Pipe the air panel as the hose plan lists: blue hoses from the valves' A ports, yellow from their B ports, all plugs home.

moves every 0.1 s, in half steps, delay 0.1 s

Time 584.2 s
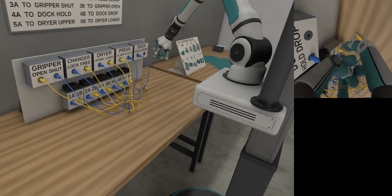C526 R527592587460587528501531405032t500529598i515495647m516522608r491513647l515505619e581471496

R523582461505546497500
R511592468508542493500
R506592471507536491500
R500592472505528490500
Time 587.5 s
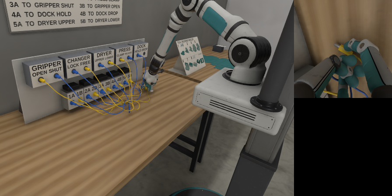C526 R512642580479587545475540412032t500529598i515495647m516522608r491513647l515505619e555500508

R500510500500496500500
R502506499
hold
R502502499i502501501r500502501
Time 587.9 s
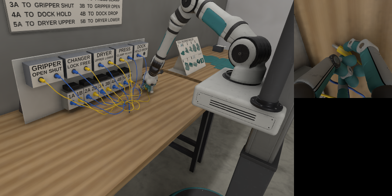C526 R511643580479587545477540411032t500528599i514494646m516522608r490512646l515505618e555501509

Ri503502501r501503502
Ri491505499r508493499
Ri485507492r511487492
Ri486506492r510489492
Ri488507492r510492492
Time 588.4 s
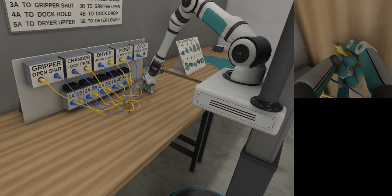C526 R511643580479587545477540411030t500529598i512495647m516522608r491509647l515505619e555501509

Ri490508493
Rr511494493
hold
hold
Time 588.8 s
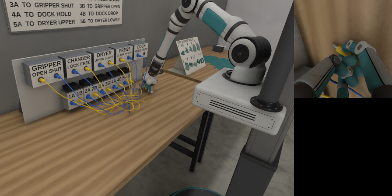C526 R511643580479587545477540411030t500529599i511495646m516522608r491509646l515505619e555501509

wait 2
Ri482507487r513485487
Ri481508487
Ri482508487
Ri484510488r515487488
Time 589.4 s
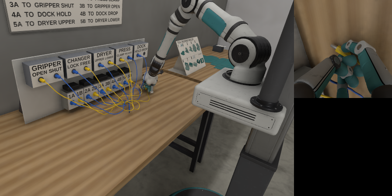C526 R511643580479587545477540411030t500529598i509493645m516522608r490507645l515505619e555501509

Rr515488488
hold
hold
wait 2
R502496499
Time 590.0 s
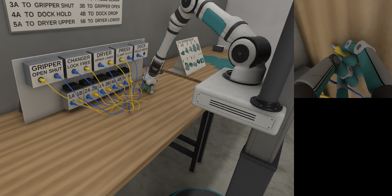C526 R511643580479587545477540411030t500529598i509493645m516522608r490507645l515505619e555501509

R502494499
R502494499
R504492500
R518484510
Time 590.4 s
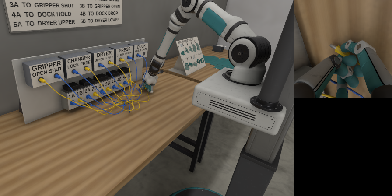C526 R512642581479587545477540411030t500529598i509493645m516522608r490507645l515505619e555501509

R532472523
R555464541
R572458550498500501500
R567446537495498503500
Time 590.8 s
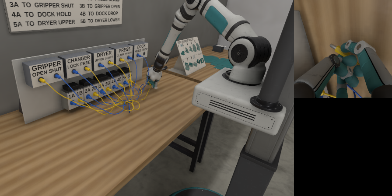C526 R522635589478587544477540411030t500528599i510493645m516522608r490507645l515505618e564496511

R548438518495496503500
R525458503497496502500
R511486498
hold
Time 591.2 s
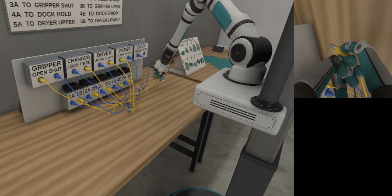C526 R528626591476588541478537410030t500529598i510494645m516522608r490507645l515505619e570490510

hold
hold
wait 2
R501498497
R503488498500498500500
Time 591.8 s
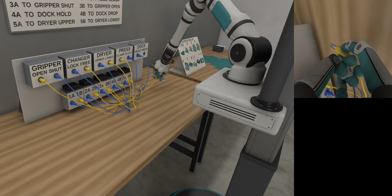C526 R528626591476588541478537410030t500528598i510494645m516522608r490507645l515505618e570490510

R511464496498492501500
R515442493495488503500
R515430493495486503500
R509428492496484505500
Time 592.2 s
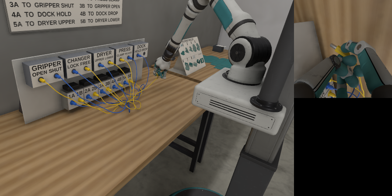C526 R530617591472588538484535408030t500529598i510494645m516522608r490507645l515505619e574482506

R502428492496482505500
R497426495498480504500
R494426494499480503500
R489428497499478503500
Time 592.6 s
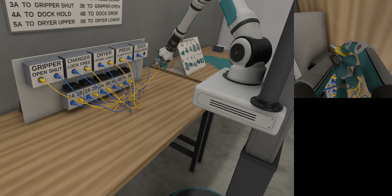C526 R530602589465588532496533406030t500528599i510494645m516522608r489507645l515505618e579475500

R477434504500476504500
R465446516500476504500
R455468530502476503500
R450488537502480503500
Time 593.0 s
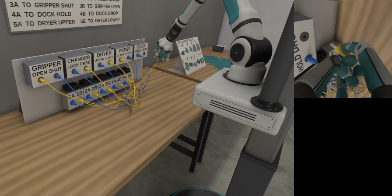C526 R523589591458587525512533406030t500529598i510495645m516522608r489507645l515505619e579474500

R452498536
R463500527501496502500
R481498511
R498496501
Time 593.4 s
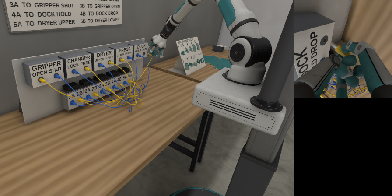C526 R514589598455586522519534408030t500528599i510495645m516522608r489507645l515505618e576480504

hold
hold
hold
hold
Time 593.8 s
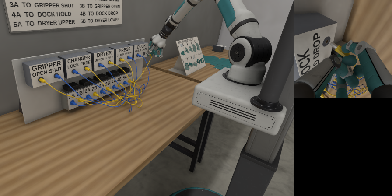C526 R514589598455586523518534408030t500529598i510495645m516522608r489507645l515505619e576480504

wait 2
R500498500500496500500
R497498502499490498500
R496498505499488498500
R498500504499488498500
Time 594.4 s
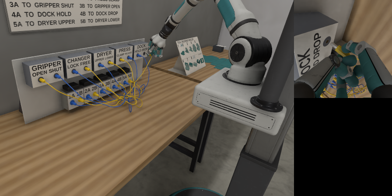C526 R513589599454587520523533409030t500528599i510495645m516522608r489507645l515505618e575482506

R498498504499488498500
R498498501497490499500
R498498501497492499500
R498498501499494498500
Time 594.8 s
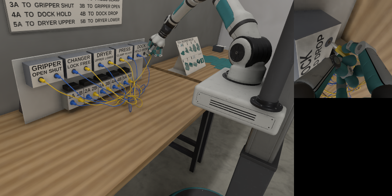C526 R512589599454587515530532410030t500529598i510496645m516522608r489506645l515505619e575484508

R498498501500494500500
R497498502500492500500
R495498503
R491498505
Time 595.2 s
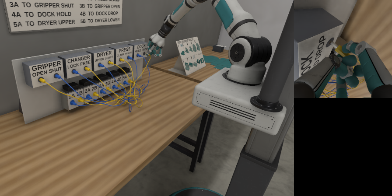C526 R511589600454588512536531412030t500528599i510496645m516522608r489506645l515505618e575486509

hold
hold
hold
hold
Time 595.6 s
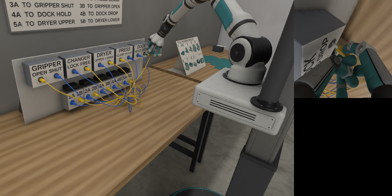C526 R511589601454588512535531412030t500529598i511497645m516522608r489507646l515505619e574487509

hold
R503498498
R507498496
R505498492
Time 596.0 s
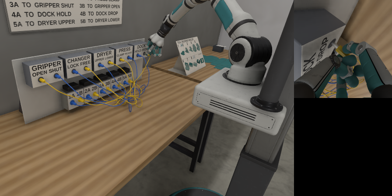C526 R511589600454588512535531412030t500528599i511497645m516522608r488507645l515505619e574486509

R502498492
R498498497
R497498499
R497498502
